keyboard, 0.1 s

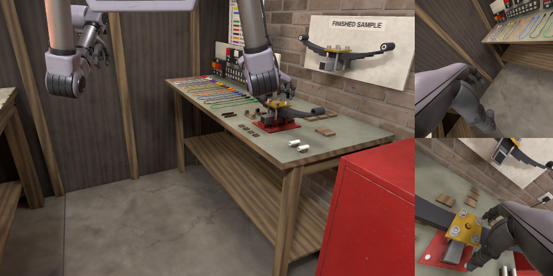R 307 345 1185, 0 100 2, 98 0 21, 96, tips 15 -9 124, 25 101 126, 5 103 126, -11 40 66, -27 38 60. L -450 210 1208, 0 100 0, 0 0 -100, 38, tips 15 -10 115, 24 -82 117, 5 -43 74, -11 -40 66, -27 -38 59. Base. Camera 1353, 0 41 91, 100 1 0

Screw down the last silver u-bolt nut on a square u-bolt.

R> r1 q8 x7 thumb 0 2 0 index 0 -2 0 middle 0 -2 0 L> x1
